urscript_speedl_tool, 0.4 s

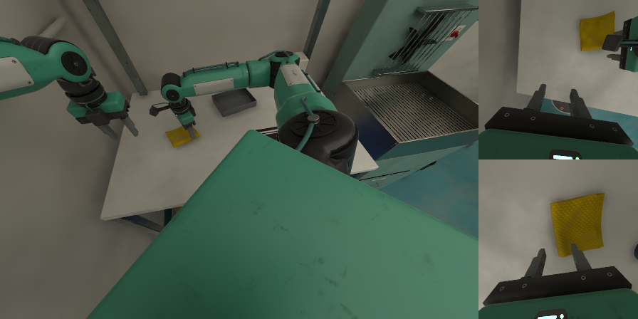R -217 529 478, 1 100 -1, -56 1 83, 52. L -348 367 324, 0 100 0, 97 0 24, 50. Camera 584, 0 85 53, 100 0 0

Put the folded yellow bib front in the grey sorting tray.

speedl(in_tool([0.046, 0.029, -0.005, -0.02, 0.00, 0.02]), a=5) # right
rq_move(136) # right
speedl(in_tool([0.000, 0.000, 0.000, 0.00, 0.00, 0.00]), a=5) # left
rq_move(140) # left
